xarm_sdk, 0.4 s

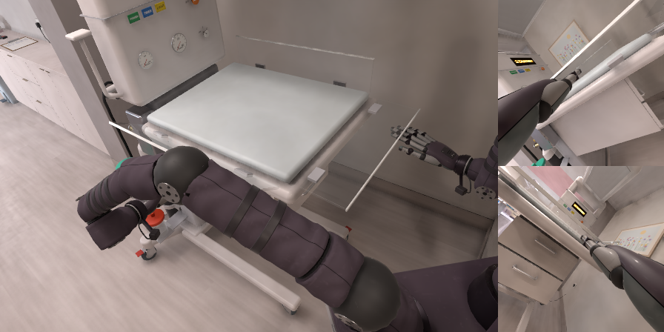R 594 -176 843, 57 46 -68, 53 43 73, 31, tips 61 119 83, 27 160 110, 4 170 118, -18 160 112, -41 136 96. L 511 574 929, 50 -32 -81, -68 44 -59, 28, tips 61 -119 83, 27 -157 113, 4 -167 121, -18 -161 111, -41 -134 100. Camera -196 342 1628, 76 1 -65, -10 -99 -13
right.set_servo_cartesian([594.0, -175.6, 842.5, 132.8, 0.1, 128.9])
right.set_gripper_position(232)
right.move_thumb(60.9, 118.5, 82.9)
right.move_index(26.9, 159.6, 110.1)
right.move_middle(4.0, 169.6, 118.0)
right.move_ring(-18.1, 160.3, 111.7)
right.move_little(-41.2, 135.9, 95.8)
left.set_servo_cartesian([510.8, 574.1, 929.3, -143.6, -0.1, -123.0])
left.set_gripper_position(211)
left.move_thumb(61.2, -118.6, 82.5)
left.move_index(26.6, -157.2, 113.1)
left.move_middle(4.2, -166.7, 120.8)
left.move_ring(-18.2, -161.3, 110.7)
left.move_little(-40.5, -133.6, 99.6)

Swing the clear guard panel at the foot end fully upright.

right.set_servo_cartesian([603.4, -162.3, 955.9, 146.8, 0.0, 128.9])
right.set_gripper_position(247)
right.move_thumb(61.0, 118.9, 83.0)
right.move_index(26.9, 159.1, 110.6)
right.move_middle(3.5, 174.6, 110.8)
right.move_ring(-18.0, 161.0, 110.9)
left.set_servo_cartesian([536.3, 544.9, 981.5, -150.9, -0.3, -122.8])
left.set_gripper_position(254)
left.move_thumb(61.2, -118.2, 82.8)
left.move_index(27.3, -159.8, 109.8)
left.move_middle(3.6, -177.7, 107.1)
left.move_ring(-18.0, -161.0, 110.9)
left.move_little(-41.2, -136.4, 96.0)
